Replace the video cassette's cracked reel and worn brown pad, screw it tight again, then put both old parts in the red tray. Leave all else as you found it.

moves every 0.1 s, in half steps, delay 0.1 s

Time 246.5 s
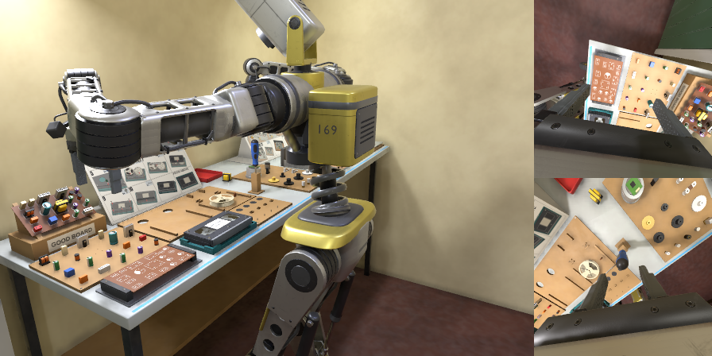C517 R487566608500600501589500546055e557521618 L406565455500600500416500554110e440525393

R498566500
R498572500500500500497
R498572500
R500570500500500500497e498510502
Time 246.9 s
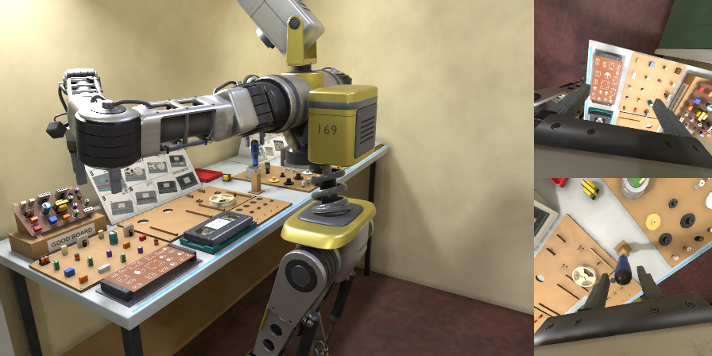C517 R486581608500600501589499546048e557525618 L406565455500600500416500555110e440525393

R500558502
R498544502500500502497 L500500500
R500532500
R500522502
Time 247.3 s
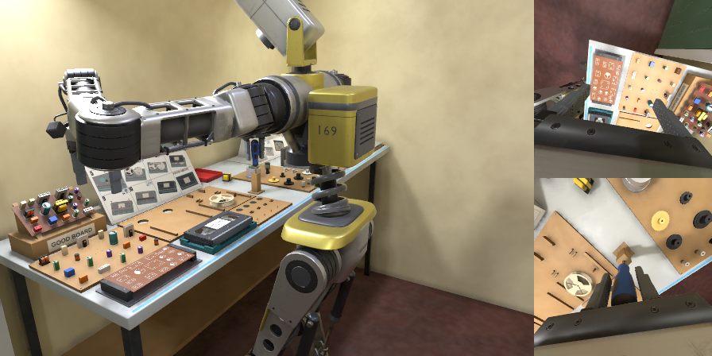C517 R486592608500600501589500546042e557527618 L406565455500600500416500554110e440525394

R500510502
hold
R500502500500500500460
R500502500500500500460
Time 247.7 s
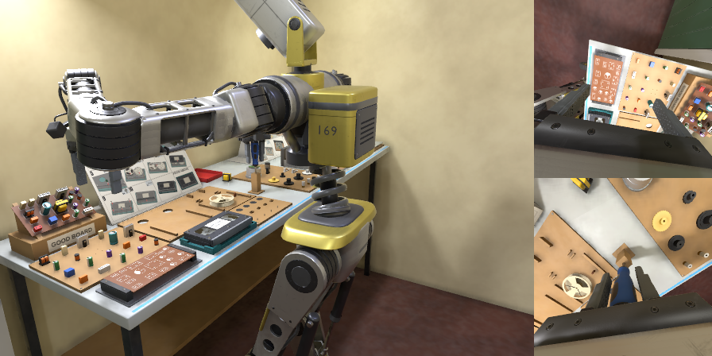C517 R486593608500600501589500546029e557527618 L406565455500600500416500555110e440525394

R500502500500500500490
R500502500500500500490
R500502500500500500490
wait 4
R500486500
R500466500498500500500
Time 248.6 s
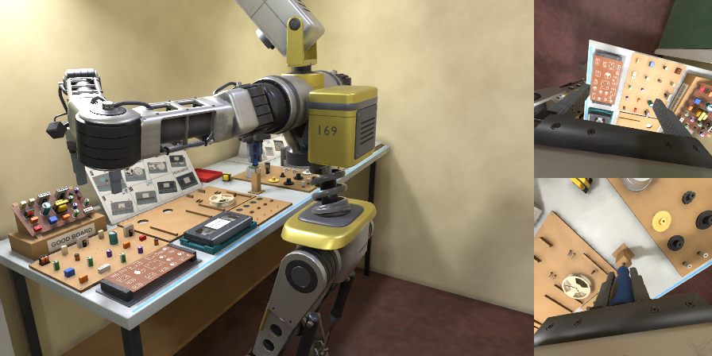C517 R486592608500600501589500546025e557527618 L406565455500600500416500554110e440525394

R500446500
R500432500
R500424498500496500500
R499424490500484500500
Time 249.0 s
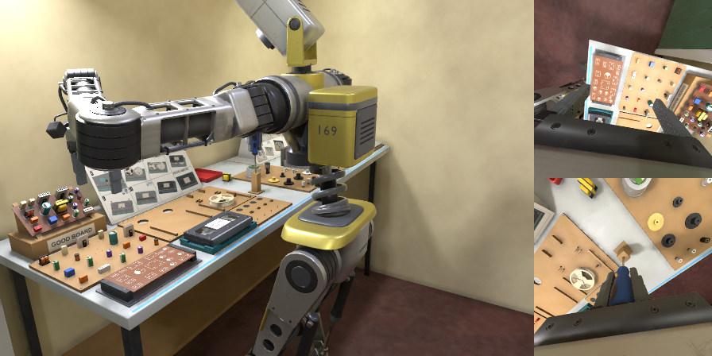C517 R486580608500600501589500546025e558525618 L406565455500600500416500554110e440525394

R494450467498450500500
R489482444498416500500
R488498436500400498500e469492502
R490500434500398500500 Le502496498
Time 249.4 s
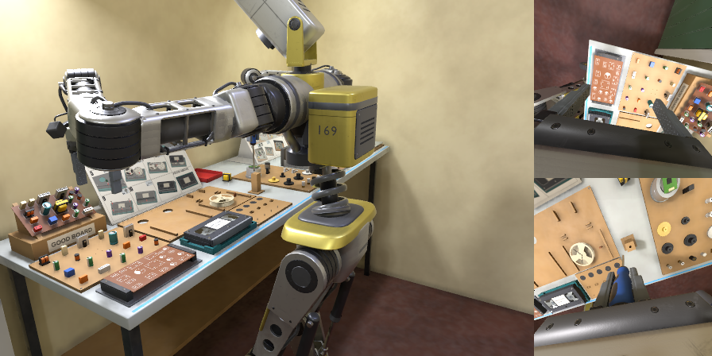C517 R484572598500600500550500587025e553521618 L406565455500600500416500555110e440525394

R488502434500398500500
R488504434500398500500
R488504436498400500500
R486502436498400500500
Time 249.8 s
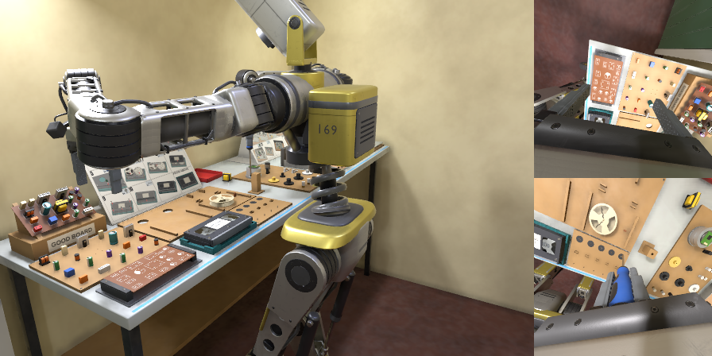C517 R482572583500600500474500597025e544521619 L406565455500600500416500555110e440525393

R486502434500398500500
R488502434500398500500
R488502436498398500500
R486500436498398500500
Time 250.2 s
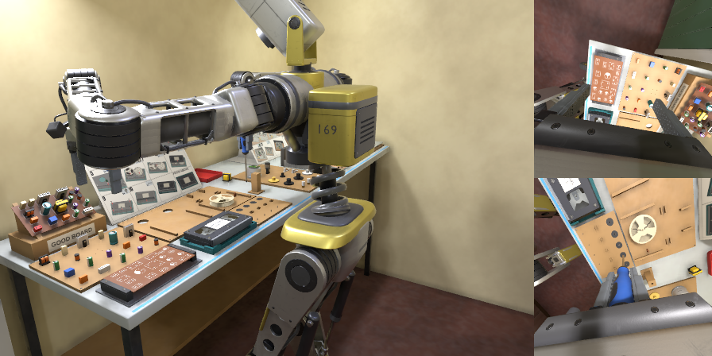C517 R479573569500600500413500550025e532522617 L406565455500600500416500554110e440525393

R488502436500400500500e441496485
R490504436500400500500e438496478
R488504436500398500500e438498476
R485502438498398500500
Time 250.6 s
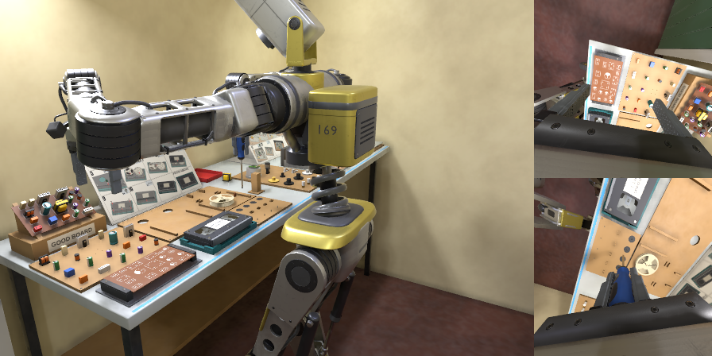C517 R476573554500600501403500474025e518521613 L406565455500600500416500554110e440525394

R485502438498398500500
R486502436500398500500
R486502436500400500500
R486502436498400500500
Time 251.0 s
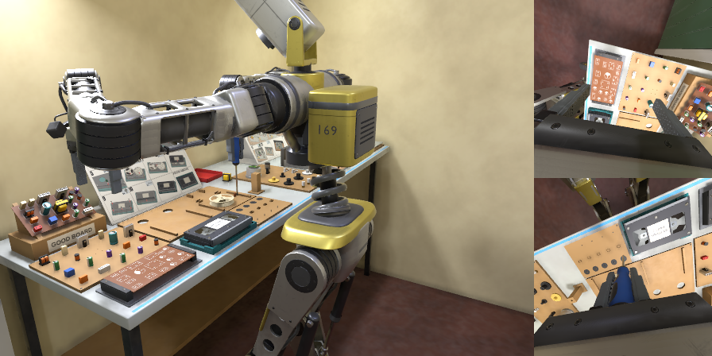C517 R473574542500600501442501418025e507522607 L406565455500600500416500554110e440525394

R488504430498398500500
R489504424500398500500
R489506424500398500500
R489510428500400500500e450500444
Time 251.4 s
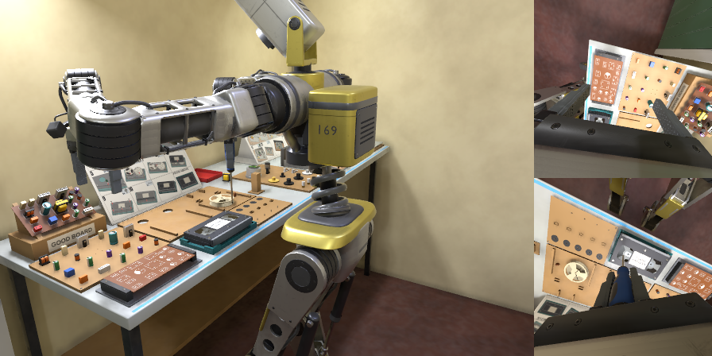C517 R470575524501600501526500404025e491524593 L406565455500600500416500554110e440525394

R491510439498410502500
R496508447498422502500
R499508460500442500500
R498506469500462500500
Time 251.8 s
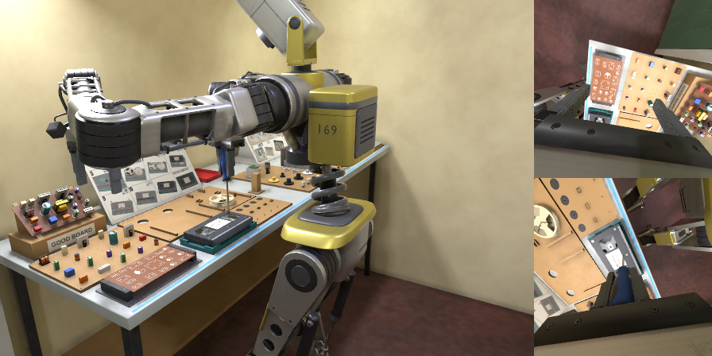C517 R469577512500600500576500435025e484524582 L406565455500600500416500555110e440525393

R498502484500480500500
R500500496
hold
hold
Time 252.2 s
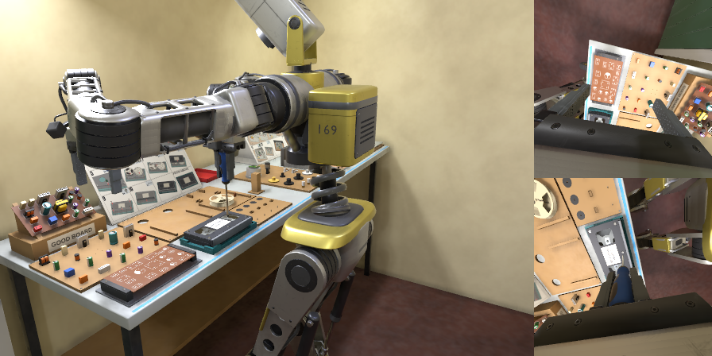C517 R469578510500600500581500442025e482525580 L406565455500600500416500555110e440525393

R500508500
R500516500
R500516502
R500514502
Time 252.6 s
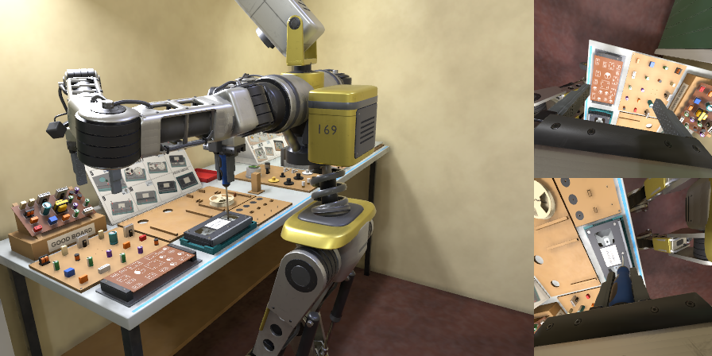C517 R469580510500600501581500442025e482526581 L406565455500600500416500554110e440525393

R500516502
R500516500
R498514500
R498512500
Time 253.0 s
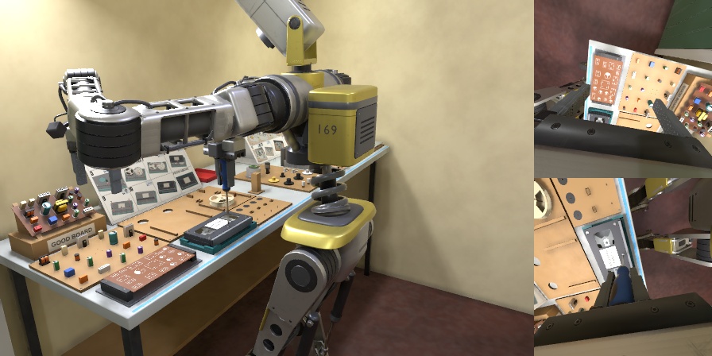C517 R469584510500600500581500442025e483528581 L406565455500600500416500554110e440525393

R500510500
R500506500500508500500
R500506500500550500500
R500508500500594500500
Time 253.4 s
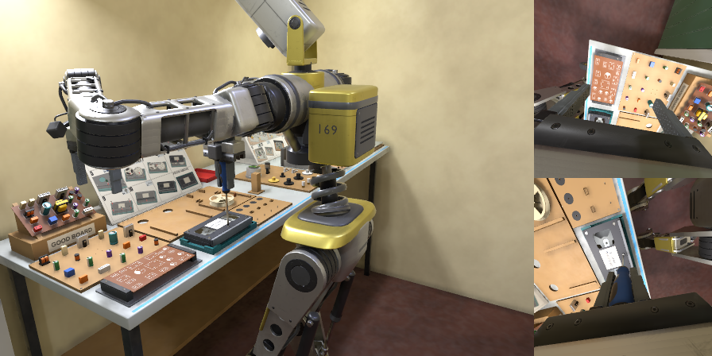C517 R468584510500600501570500429025e483528581 L406565455500600500416500554110e440525393

R500508500500614500500
R500508502500618502500
R500508502500618502500
R500508500498618502500
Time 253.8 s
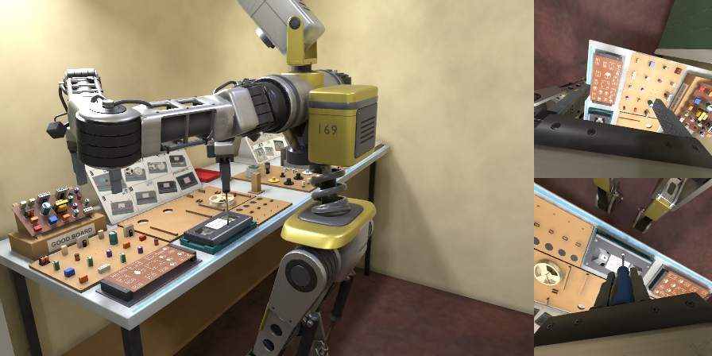C517 R469584510500600501491501400025e483530581 L406565455500600500416500554110e440525393

R498508500500618502500
R498508500500618500500
R498508502500620500500
R500508502500620502500
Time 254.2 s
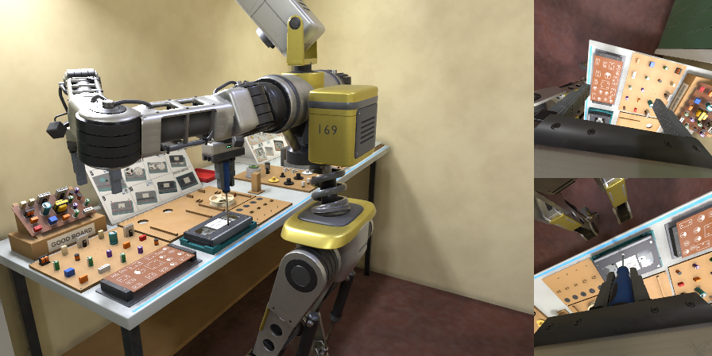C517 R469584510501600500416501445025e483532581 L406565455500600500416500554110e440525393

R502508502500618502500
R500508502500618502500e504522500
R500508502500618500500
R500508502500618500500
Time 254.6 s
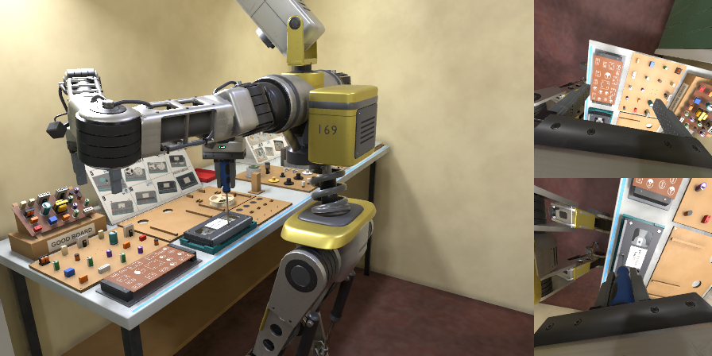C517 R469584510500600500405500531025e483535581 L406565455500600500416500554110e440525393

R500508500502618500500
R500508500502618500500
R500508500500618500500
R500508502500618500500
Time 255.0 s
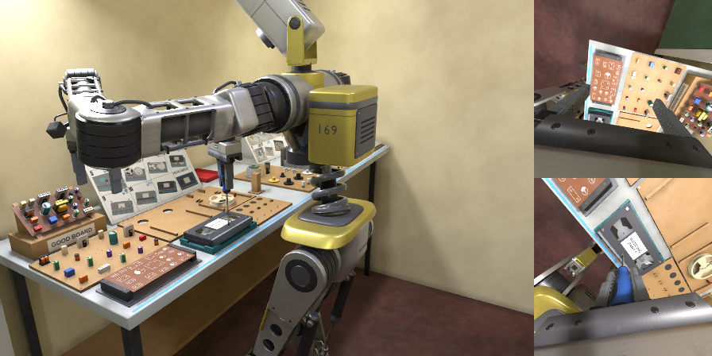C517 R469584510500600500465500594025e484538580 L406565455500600500416500554110e440525393

R500508502500620500500e500502498
R500508502502620500500e500494504
R500508500502618500500e500504500
R500508500502618500500
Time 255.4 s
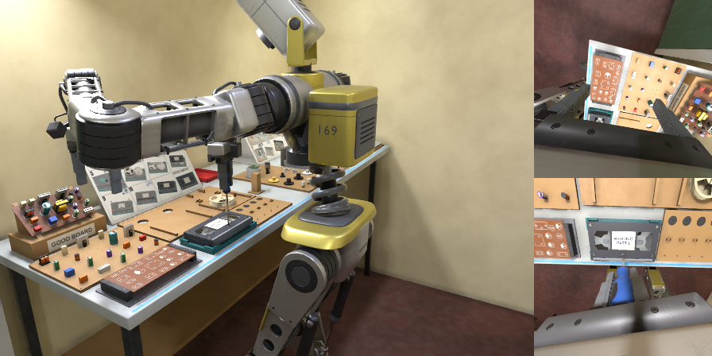C517 R469584510500600500542500591025e484538580 L406565455500600500416500554110e440525394

R500506500500618500500
R500506502500610500500
R500506502500568500500
R500506500500524500500
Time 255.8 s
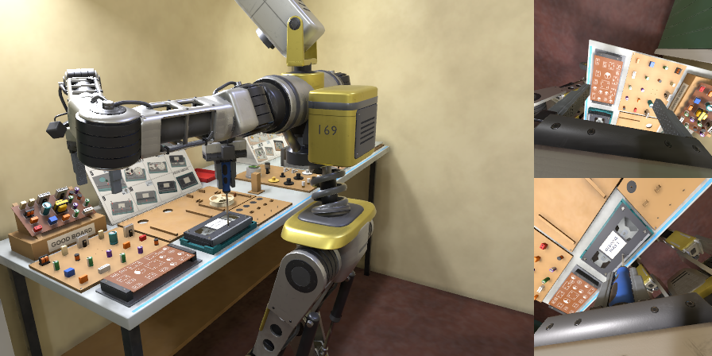C517 R469584510500600500596500529025e484541580 L406565455500600500416500554110e440525394

hold
hold
R500500500
R500494500500492500500
R500492500500452500500
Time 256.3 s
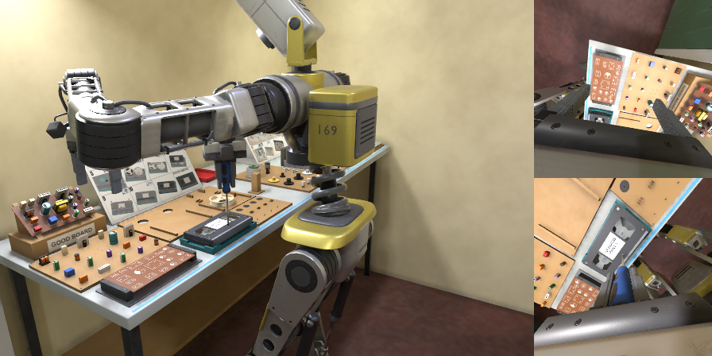C517 R469584510500600500596500528025e484541580 L406565455500600500416500554110e440525394

R500496500500408500500
R500500500500388500500
R500500502500384500500
R500500502500384500500
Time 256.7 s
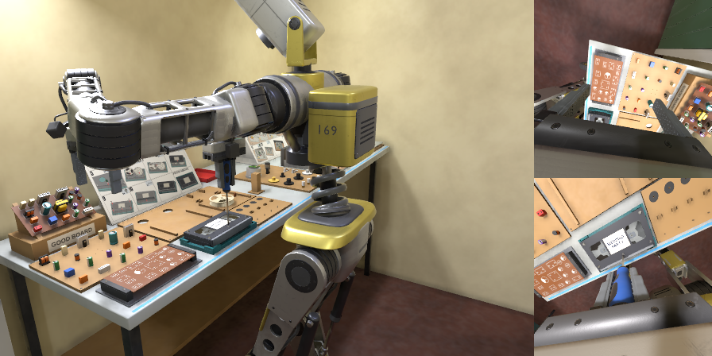C517 R469584510500600500556500583025e484537580 L406565455500600500416500554110e440525394

R500500500500384500500
R500500500500384500500
R498500500500384500500
R498500502500384500500
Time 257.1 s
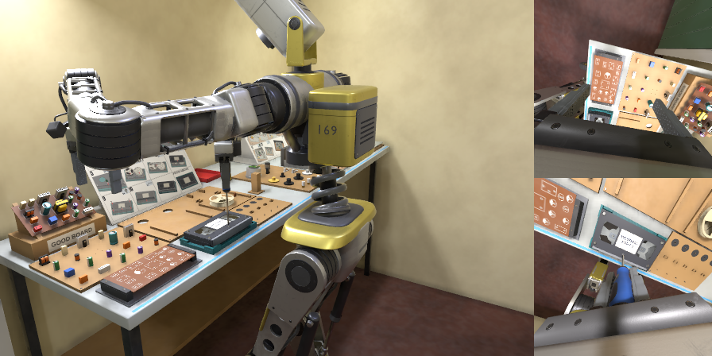C517 R469584510500600500470500596025e483534581 L406565455500600500416500554110e440525394

R500500502500384500500
R500500500500384500500
R500498498500384500500
R500498500500384500500
